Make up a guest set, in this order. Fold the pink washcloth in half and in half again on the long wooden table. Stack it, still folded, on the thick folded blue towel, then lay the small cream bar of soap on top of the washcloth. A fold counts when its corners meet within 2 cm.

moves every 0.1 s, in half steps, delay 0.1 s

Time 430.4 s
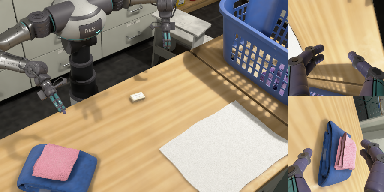C545 R447735471556552435498423437076t500456596i508543597m492543597e370714515 L536734560506587452488549587032t500522596i508479597m492479597e537719632

R555492562524526481500e577328506 Le500504498
R555486566526532481500e612282528
R545482566528544481500e637276556
R536486556526548481500e629342560
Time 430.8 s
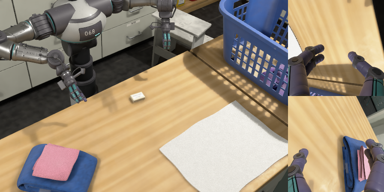C545 R461734485553556436479436426079t500455596i508544597m492545597e389685517 L536734560507587452488549587032t500522596i508479597m492479597e538719631

R548496557522538480500e614418546
R561504558522530480500e609450542
R563504558520530482500e579492510
R563504558520528482500
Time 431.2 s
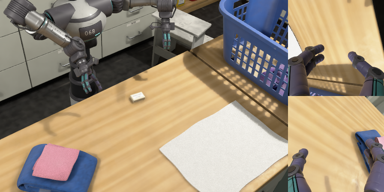C545 R470734495545559433455450426079t500455596i508544597m492545597e410673524 L536734560506587452488549587032t500522596i508479597m492479597e538719631

R560506556520528480500
R562508554518528480500
R562508554516530482500
R562510556516530482500
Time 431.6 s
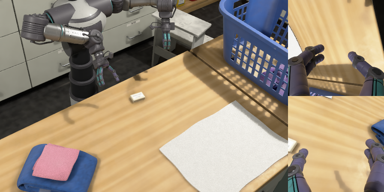C545 R484736507539562432435467432079t500455596i508545597m492545597e422696510 L536734560507587452488549587032t500522596i508479597m492479597e538719631

R562514556516530480500
R562518556516530480500e592626534
R560524556514530480500
R555542546510526483500
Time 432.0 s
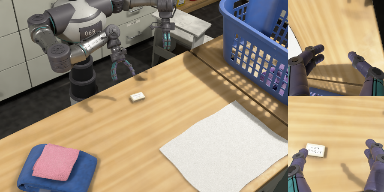C545 R497739519533566432418485445079t500455596i508545597m492545597e442723516 L536734560506587452488549587032t500522596i508479597m492479597e538719631

R546560531509522487500e544582558
R531568505505512491500
R518566484
R508542483
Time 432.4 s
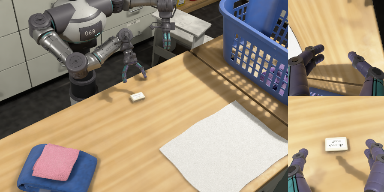C545 R505751523529567432410495456079t500455596i508545597m492545597e447737524 L536734560506587452488549587032t500522596i508479597m492479597e538719631

R501516494
hold
hold
hold
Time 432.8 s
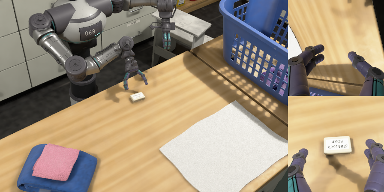C545 R506755522530567432410495456079t500455596i508545597m492545597e446738524 L536734560506587452488549587032t500522596i508479597m492479597e538719631

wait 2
R497492494504486502500t500502500i500498500m500499500e487504489
R495486490510470503500t500505500i500495500m500496500
R493486489512462503500i500495500m500496500
R495488489510462503500i500495500m500496500
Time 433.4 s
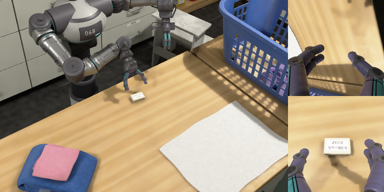C545 R506754520538570440417496444073t500458597i508541597m492542597e442738519 L536734560506587452488549587032t500522596i508479597m492479597e538719631

R495490490508462503500t500502500i500496500m500496500
R495490490506462501500m500496500
R495492490506462501500t500502500
R495492490504462500500t500499500i500499500m500499500
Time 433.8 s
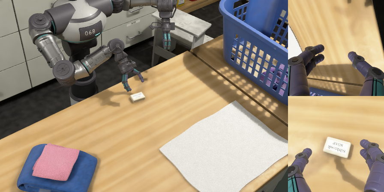C545 R505752519551574456436498423065t500461597i508537597m492537597e434737514 L536734560506587452488549587032t500522596i508479597m492479597e538719631

R495494492502462500500t500505500i500494500m500496500e466504484
R495496492502460500500t500501500i500499500m500499500e468506487
R497498492502460500500t500504500i500498500m500497500
R497498492500462498500t500500499i500503500m500501500
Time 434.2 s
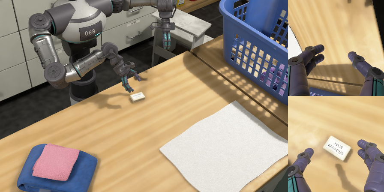C545 R504751517562575477465500406060t500463597i508534597m492535597e428737511 L536734560506587452488549587032t500522596i508479597m492479597e538719631

R497500492498462496500
R497502492498462496500i500502500
R497504492498462496500t500499500
R497504494498462496500
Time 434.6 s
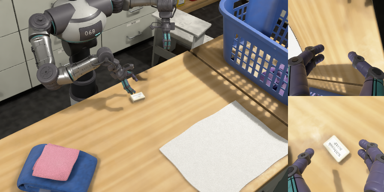C545 R504751515568573494492499400062t500463596i508536597m492536597e422737509 L536734560506587452488549587032t500522596i508479597m492479597e538719631

R497506494497462494500e486506498
R497508494497462494500
R497510494495462492500
R497510494495462492500
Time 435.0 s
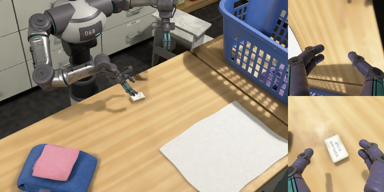C545 R503753515571570512520496402062t500463596i508536597m492536597e419737508 L536734560506587452488549587032t500522596i508479597m492479597e538719631

R498512496495462492500e498512504
R500512498497464492500
R500508498497476494500
hold
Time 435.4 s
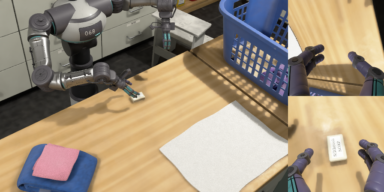C545 R503755514570567526541493409062t500463596i508536597m492536597e419739509 L536734560506587452488549587032t500522596i508479597m492479597e538719631

hold
hold
R509524505
R519546508500502500500
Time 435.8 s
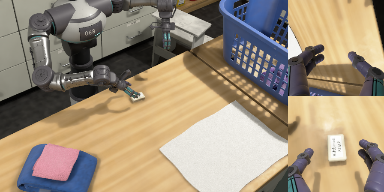C545 R503755514570566527542492410062t500463596i508536597m492536597e420740509 L536734560506587452488549587032t500522596i508479597m492479597e538719631

R521550508
R515540506
R509522505
hold
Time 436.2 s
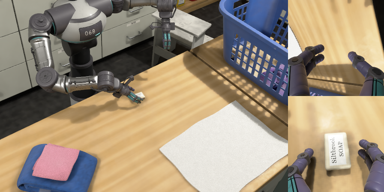C545 R507765516570566527542492409062t500463596i508536597m492536597e422743511 L536734560506587452488549587032t500522596i508479597m492479597e538719631

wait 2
Rt500504500i500497500m500497500
Rt500508500i500493500m500494500
Rt500510500i500490500m500491500
Rt500509500i500489500m500489500
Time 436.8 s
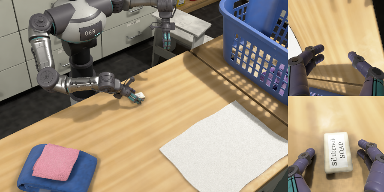C545 R507765516570566527542492409053t500468596i508532597m492532597e422743511 L536734560506587452488549587032t500522596i508479597m492479597e538719631

Rt500507500i500489500m500489500
R500500500t500505500i500489500m500488500
Rt500505500i500495500m500495500
Rt500500499i500499500m500494500
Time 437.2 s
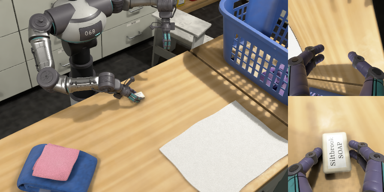C545 R507765516570566526542492409034t500476596i508520597m492521597e422743511 L536734560506587452488549587032t500522596i508479597m492479597e538719631

Rt500504499i500497499m500497499
Rt500510498i500492498m500492498
Rt500515497i500488497m500489497
Rt500515496m500488497
Rt500510498i500492498m500491498
Rt500511498i500492498
